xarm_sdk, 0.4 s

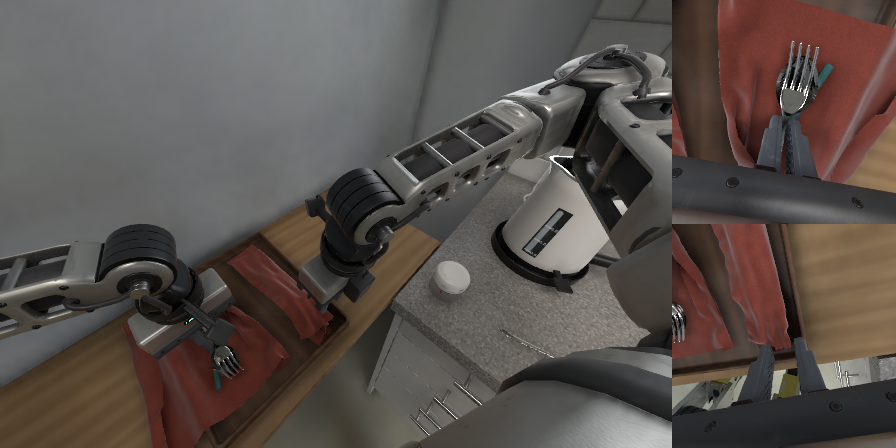R 306 -95 79, 12 16 -98, 39 -91 -10, 23. L 338 100 29, 0 0 -100, -40 92 0, 7. Base. Head -22 45. Camera 115 -30 449, 66 -27 -71, -37 -93 0
right.set_servo_cartesian([305.6, -94.7, 79.1, -174.1, -9.7, 22.3])
right.set_gripper_position(179)
left.set_servo_cartesian([337.8, 99.7, 28.9, 179.9, 0.0, -156.4])
left.set_gripper_position(52)
base.move(0.0, 0.0, 0.0)
head.move(-22.0, 45.0)

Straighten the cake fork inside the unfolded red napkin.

left.set_servo_cartesian([337.2, 99.4, 28.9, 180.0, 0.0, -156.4])
left.set_gripper_position(29)
base.move(0.1, 0.0, 0.0)
